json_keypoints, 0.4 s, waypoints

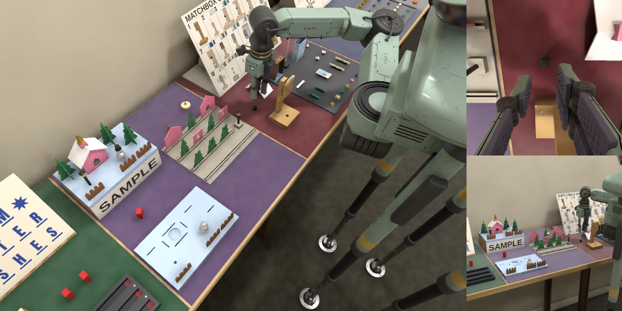R 581 -153 91, 0 0 -100, -21 -98 0, 28. Base. Camera 305 590 827, 25 -52 -82, -90 -44 0
{"arm": {"points": [580.7, -153.8, 211.2, 585.5, -129.9, 91.3, 575.6, -176.6, 91.1]}, "base": [0.0, 0.0, 0.000]}

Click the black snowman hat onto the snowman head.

{"arm": {"points": [583.0, -153.3, 142.0, 588.0, -129.9, 22.0, 578.1, -176.5, 22.0]}, "base": [-0.1, -0.2, 0.000]}
